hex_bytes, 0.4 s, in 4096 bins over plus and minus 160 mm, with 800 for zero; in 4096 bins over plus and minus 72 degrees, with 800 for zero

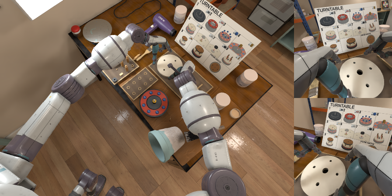R 184 882 494, -28 91 32, 76 0 65, 84, tips 21 -14 151, 22 127 154, 8 54 93. L 88 881 602, 27 91 -32, -76 0 -65, 83, tips 22 14 152, 21 -125 154, 8 -54 93. Base. Camera 1695, -1 94 34, 100 1 0

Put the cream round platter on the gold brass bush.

7BB7F38A98008008004978008008008008008008008008007B17F489D8008008004CB800800800800800800800800800800800800
